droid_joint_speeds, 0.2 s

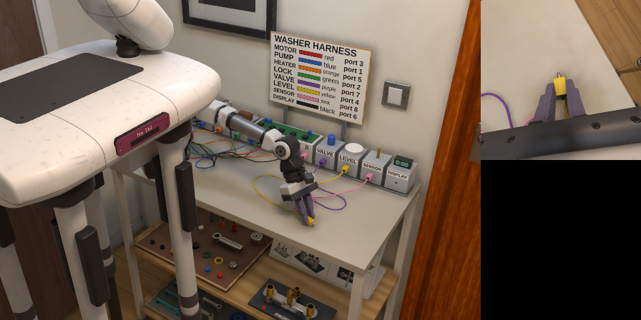R joints -36 89 103 126 90 53 18, 550 -272 26, -13 -45 -88, -96 28 0, 17. Torso joints 672. Base. Camera -544 -790 965, 70 49 -52, 57 -82 -1

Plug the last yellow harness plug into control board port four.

[-0.10, 0.14, -0.26, 0.08, -0.26, 0.12, 0.00, 1.00, 0.000, 0.000, 0.000, 0.00]
